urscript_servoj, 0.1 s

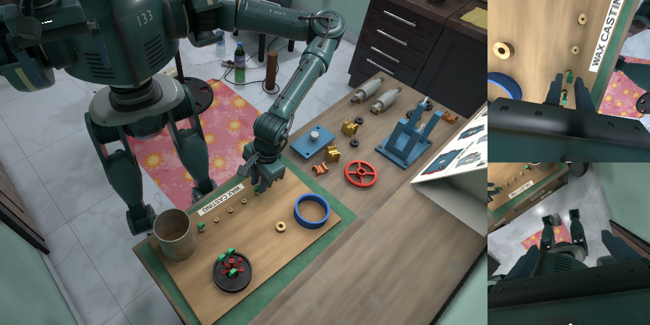R joints 136 37 -82 119 -40 101 -91, 246 -109 420, 0 0 -100, 0 -100 0, 110. L joints 85 54 -104 112 82 -69 -19, 415 211 57, 2 -10 -99, -98 -21 0, 22. Torso joints 435. Base. Camera 842 -41 808, -54 26 -80, 43 90 1
servoj([2.3728, 0.6488, -1.4371, 2.0708, -0.6967, 1.7560, -1.5867]) # right
rq_move(0) # right
servoj([1.4820, 0.9477, -1.8122, 1.9492, 1.4379, -1.2024, -0.3388]) # left
rq_move(204) # left
set_torso([0.435])
set_base([0.000, 0.000, 0.0000])

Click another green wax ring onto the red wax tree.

servoj([1.4837, 0.9484, -1.8110, 1.9505, 1.4395, -1.2045, -0.3386]) # left
rq_move(239) # left
